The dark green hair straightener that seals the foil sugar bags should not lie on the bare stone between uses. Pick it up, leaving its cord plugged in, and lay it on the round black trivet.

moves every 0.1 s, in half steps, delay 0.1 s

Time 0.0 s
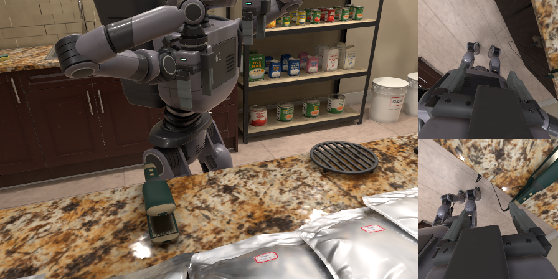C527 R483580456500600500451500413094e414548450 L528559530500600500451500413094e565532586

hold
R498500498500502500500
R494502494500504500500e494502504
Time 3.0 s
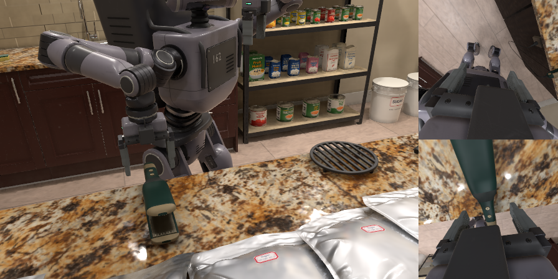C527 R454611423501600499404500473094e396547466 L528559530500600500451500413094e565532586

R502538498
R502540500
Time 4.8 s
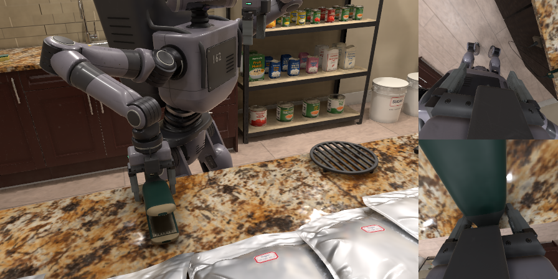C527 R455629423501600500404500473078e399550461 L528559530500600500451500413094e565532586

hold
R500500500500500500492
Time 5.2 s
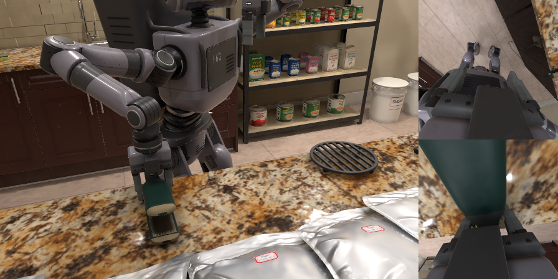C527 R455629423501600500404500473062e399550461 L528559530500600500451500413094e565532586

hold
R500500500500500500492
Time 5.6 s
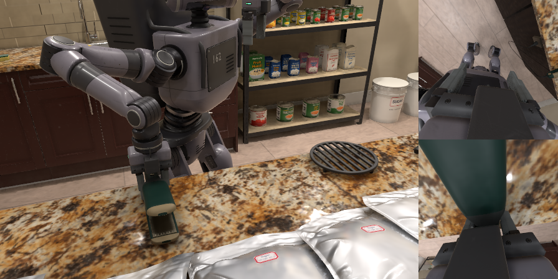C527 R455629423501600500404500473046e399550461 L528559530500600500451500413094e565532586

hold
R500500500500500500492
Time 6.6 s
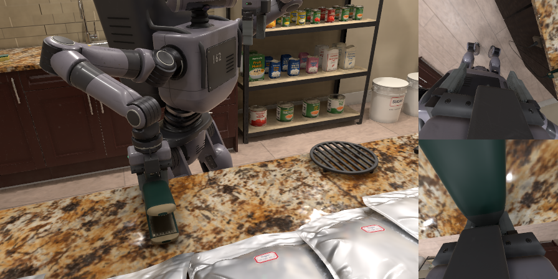C527 R455628423501600500404501473041e399550461 L528559530500600500451500413094e565532586

R502472502
R502468500
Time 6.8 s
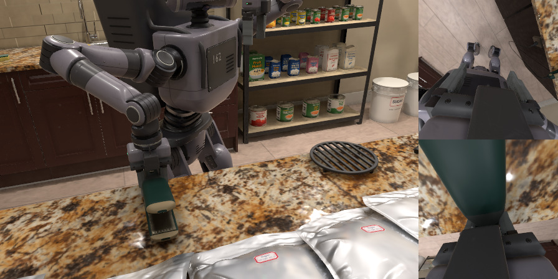C527 R455626423500600500404500473041e399549462 L528559530500600500451500413094e565532586

R498470500
R496474498
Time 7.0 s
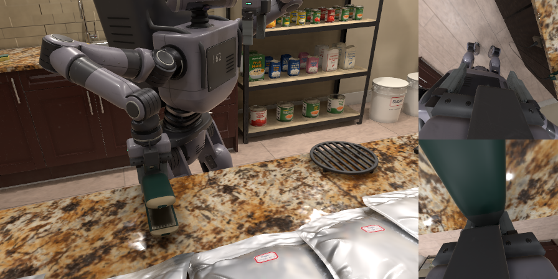C527 R455623423500600500404500473041e398549463 L528559530500600500451500413094e565532586

R498480498
R500486498
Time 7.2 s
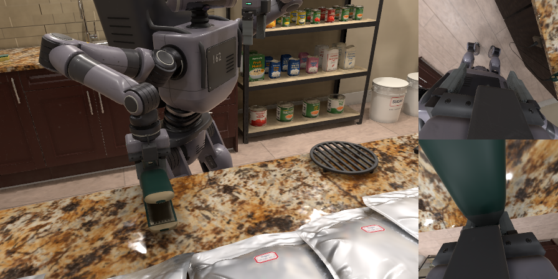C527 R455620423501600500404501473041e398548464 L528559530500600500451500413094e565532586

hold
R500496500
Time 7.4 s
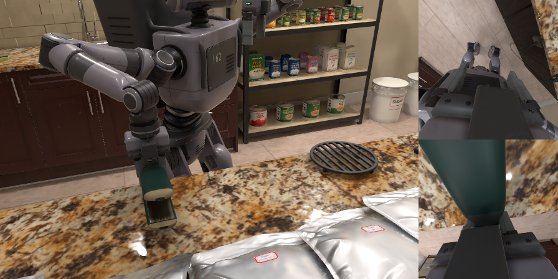C527 R455619422501600500404500473041e398548464 L528559530500600500451500413094e565532586

hold
hold
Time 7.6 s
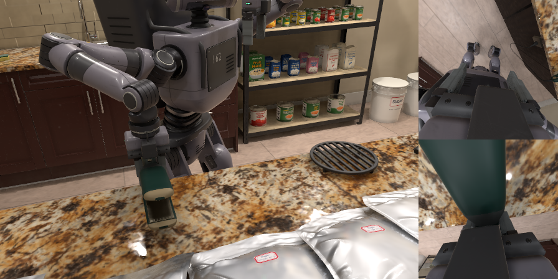C527 R455619422501600500404500473041e398548464 L528559530500600500451500413094e565532586

hold
hold
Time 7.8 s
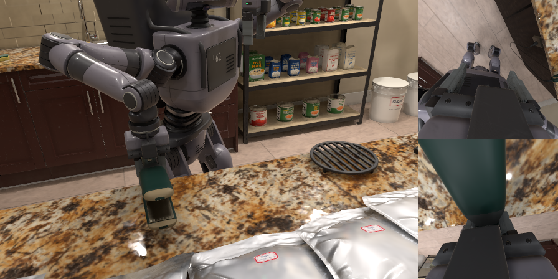C527 R455619422501600500404500473041e398548464 L528559530500600500451500413094e565532586

hold
R502498502
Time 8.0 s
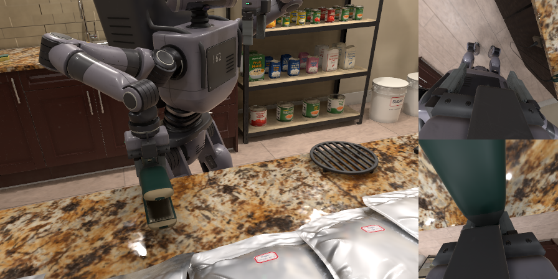C527 R455619422501600500404500473041e398548464 L528559530500600500451500413094e565532586

R504496506
R507492510
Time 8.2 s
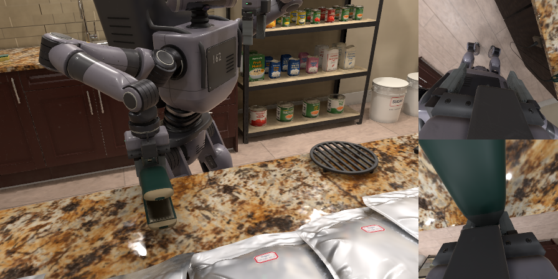C527 R455619423501600500404500473041e398548464 L528559530500600500451500413094e565532586

R511488513
R517486517
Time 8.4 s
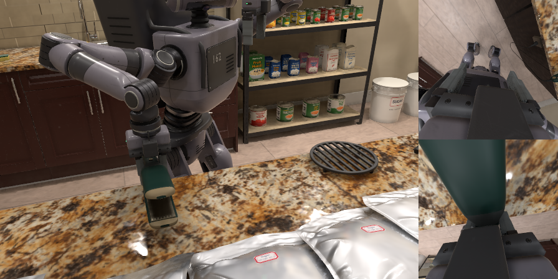C527 R456618424501600500404500473041e398548464 L528559530500600500451500413094e565532586

R521486519
R527486522
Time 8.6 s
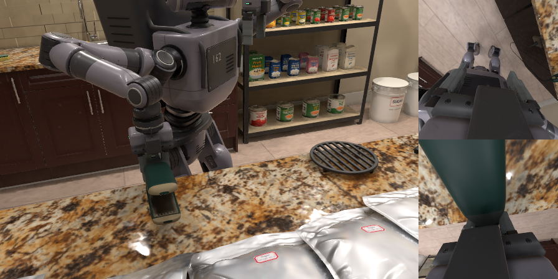C527 R457617425501600500404500473041e398548464 L528559530500600500451500413094e565532586

R533486522
R539486523
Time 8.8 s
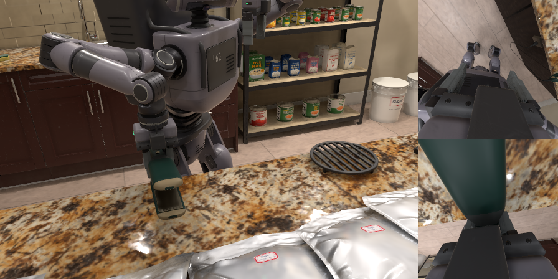C527 R460616428500600500404500473041e398548463 L528559530500600500451500413094e565532586

R542486525
R548486527
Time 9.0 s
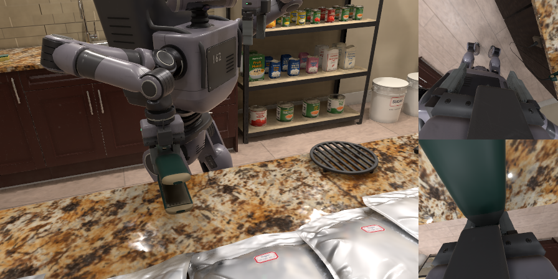C527 R464614430500600500404500473041e400549461 L528559530500600500451500413094e565532586

R554486530
R560486530
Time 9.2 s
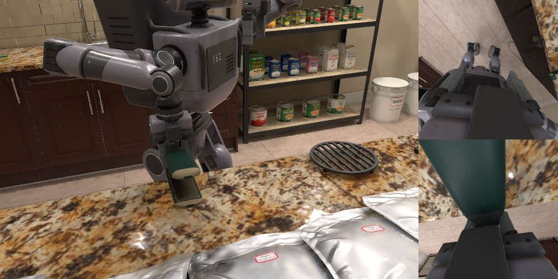C527 R469613433500600500404500473041e402550458 L528559530500600500451500413094e565532586

R566486530
R572490531
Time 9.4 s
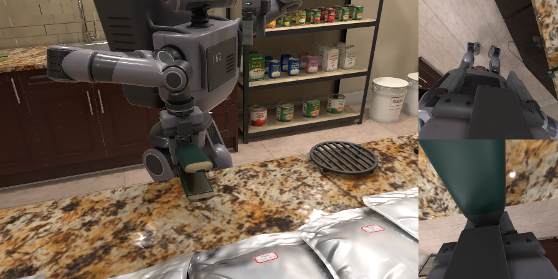C527 R476612436500600500404500473041e406554453 L528559530500600500451500413094e565532586

R574494527
R574496527e596616446
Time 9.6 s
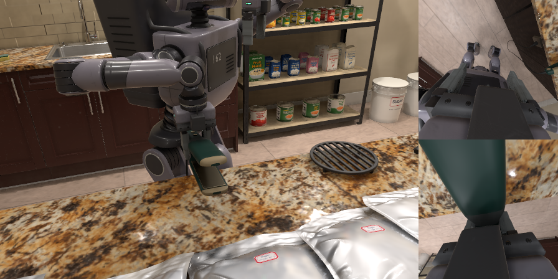C527 R484611440500600500404500473041e412562447 L528559530500600500451500413094e565532586

R576496527e603604461
R580494527e608570473
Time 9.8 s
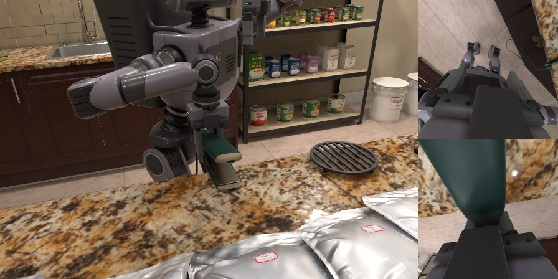C527 R492611442500600500404500473041e422574441 L528559530500600500451500413094e565532586

R582492527e601532480
R586492528e599508486
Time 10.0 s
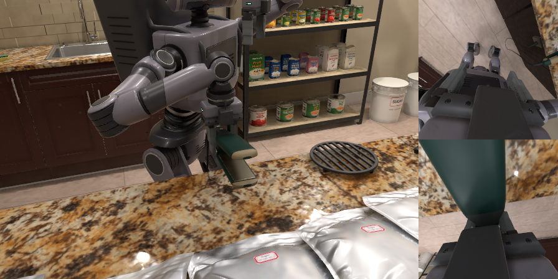C527 R500610445500600500404500473041e434583438 L528559530500600500451500413094e565532586

R590492528e597494492
R590494528e586476496
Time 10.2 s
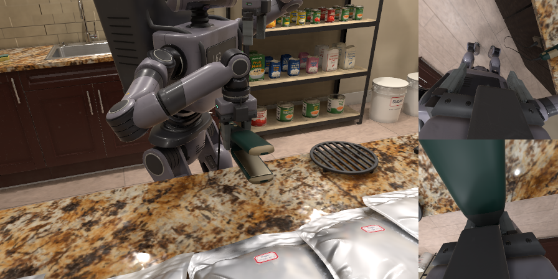C527 R510610448500600500404500473041e445584436 L528559530500600500451500413094e565532586

R589494526e580468501
R587496526e574464505
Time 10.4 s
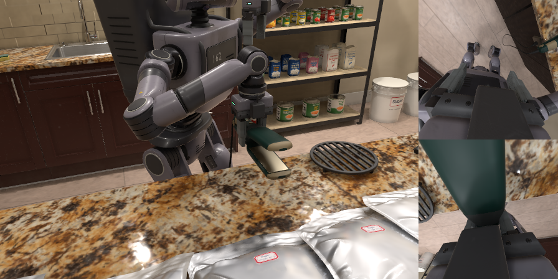C527 R520609451500600500404500473041e455582436 L528559530500600500451500413094e565532586

R587496526e573462511
R581498521e569462514
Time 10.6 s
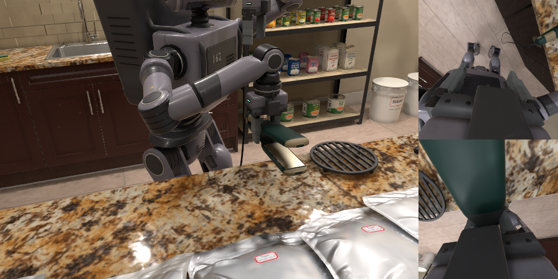C527 R529609454500600500404500473041e464578436 L528559530500600500451500413094e565532586

R577500519e565464516
R577502519e565476522 Le498502500
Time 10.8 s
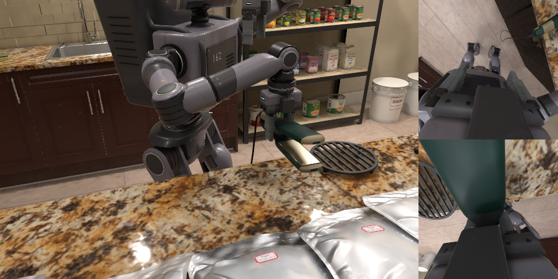C527 R538609456500600500404500473041e472574438 L528559530500600500451500413094e565532586

R579500519
R577502519
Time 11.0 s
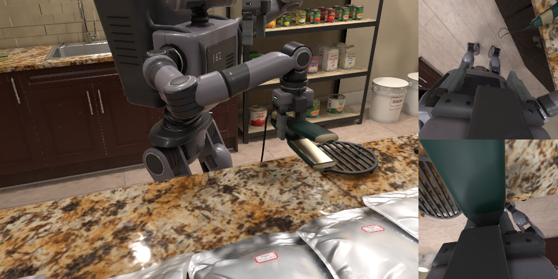C527 R547609458500600500404500473041e479571440 L528559530500600500451500413094e565532586

R575506517
R569508516
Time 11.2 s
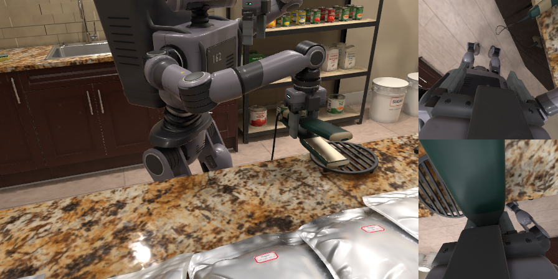C527 R555610460500600500404500473041e487570444 L528559530500600500451500413094e565532586

R561508518
R555508516
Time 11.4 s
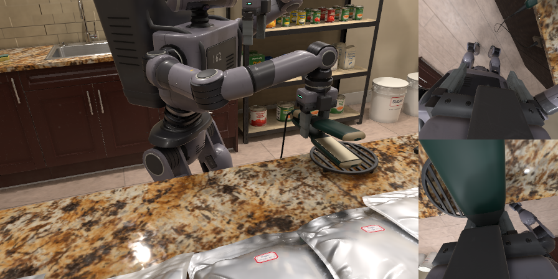C527 R563611462500600500404500473041e493570448 L528559530500600500451500413094e565532586

R551510513
R547514511
